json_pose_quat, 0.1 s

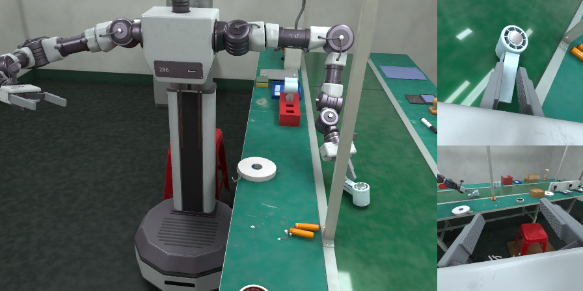R 503 -314 1071, 35 93 -7, 91 -32 27, 104. L 373 621 801, 73 34 -59, 44 -90 3, 24. Camera 1569 339 1562, -87 -11 -48, -13 99 1
{"right": {"position": [0.503, -0.314, 1.071], "rotation": [0.307, -0.538, -0.496, -0.609], "gripper": 0.104}, "left": {"position": [0.373, 0.621, 0.801], "rotation": [0.088, -0.867, -0.209, -0.444], "gripper": 0.024}}

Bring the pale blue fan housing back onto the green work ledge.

{"right": {"rotation": [0.307, -0.537, -0.496, -0.609]}, "left": {"position": [0.366, 0.617, 0.801], "rotation": [0.101, -0.870, -0.204, -0.438], "gripper": 0.000}}
